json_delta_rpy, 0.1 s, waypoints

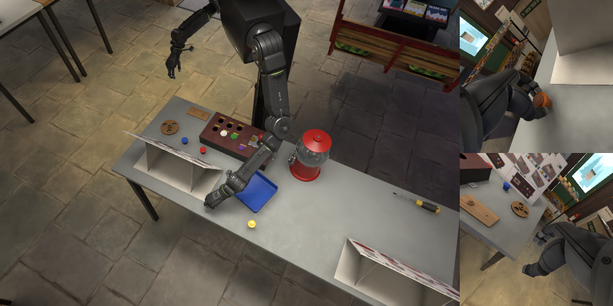R 347 -283 950, 0 0 -100, 77 64 0, 50, tips 13 8 105, 20 70 106, 5 71 105, -8 33 56, -18 33 50. L 409 477 833, 4 0 -100, -100 8 -4, 29, tips 13 -18 104, 20 -59 105, 5 -59 105, -8 -34 54, -17 -33 49. Base. Camera 538 993 2090, -20 -50 -84, -93 37 0

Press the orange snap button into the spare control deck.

{"right": {"position": {"x": -0.3, "y": 0.4, "z": 0.9}, "grip": 0.61, "thumb": {"thumb_x": 0.1, "thumb_y": 0.1, "thumb_z": 0.0}, "index": {"index_x": -0.2, "index_y": -0.1, "index_z": -0.2}, "middle": {"middle_x": -0.1, "middle_y": -0.6, "middle_z": -0.1}, "ring": {"ring_x": 0.0, "ring_y": -0.1, "ring_z": 0.0}, "little": {"little_x": 0.2, "little_y": 0.0, "little_z": 0.1}}, "left": {"position": {"x": 0.0, "y": 0.0, "z": 25.0}, "rotation": {"roll": -0.3, "pitch": 0.2, "yaw": 0.2}, "grip": 0.17, "thumb": {"thumb_x": 0.6, "thumb_y": -11.9, "thumb_z": -2.4}, "index": {"index_x": -0.9, "index_y": 6.4, "index_z": -1.1}, "middle": {"middle_x": 0.0, "middle_y": 4.9, "middle_z": -1.8}, "ring": {"ring_x": 0.0, "ring_y": 0.0, "ring_z": -2.8}, "little": {"little_x": 0.0, "little_y": 0.0, "little_z": -2.3}}, "base": {"forward": 0.4, "left": -0.5, "turn_left": -0.1}}
